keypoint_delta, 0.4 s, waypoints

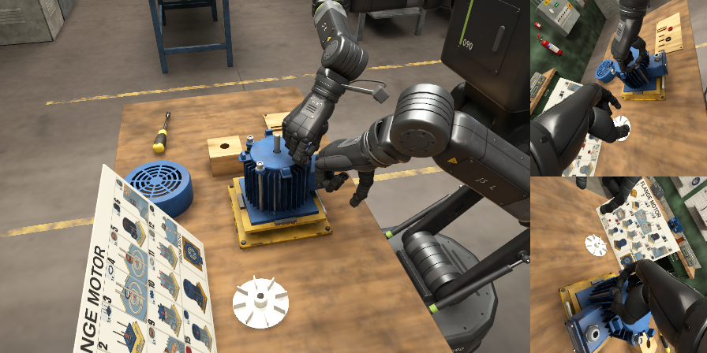R 76 517 679, -10 99 7, -65 -1 -76, 0, tips 18 36 105, 21 57 108, 6 44 69, -9 40 61, -21 40 55. L 125 459 508, 0 100 0, 72 0 -69, 22, tips 15 -21 124, 16 -72 125, 6 -44 74, -10 -40 66, -22 -39 59. Base. Camera 702, -1 64 77, 100 1 0

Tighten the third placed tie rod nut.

R499504499503499503502500504t501508496i500491495m500500496r499500497l499501497 L499500500499500503506500497t500500500i499498500m500500500r500499499l501500500 B500500500
